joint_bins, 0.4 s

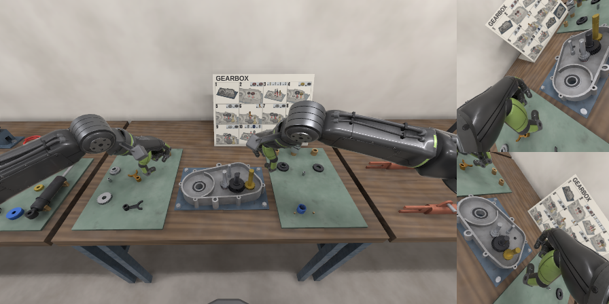R joints 89 42 -85 114 64 -73 50, 484 -102 138, -3 -6 -100, 91 41 -5, 22, tips 16 21 106, 17 73 108, 6 44 74, -10 40 66, -22 39 60. L joints 70 61 -68 112 69 -63 24, 495 218 109, 0 0 -100, -88 47 0, 17, tips 17 -24 106, 17 -70 108, 6 -43 74, -10 -40 66, -22 -39 60. Torso joints 332. Base. Head 0 43. Camera 106 0 538, 73 0 -68, 0 -100 0

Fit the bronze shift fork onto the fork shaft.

112 174 135 125 162 176 39 58 128 128 128 128 128 128 128 128 128 128 128 128 128 128 128 123 128 127 135 92 110 192 44 128 128 128 128 128 128 128 128 128 128 128 128 128 128 128 131 128 128 128 128 128
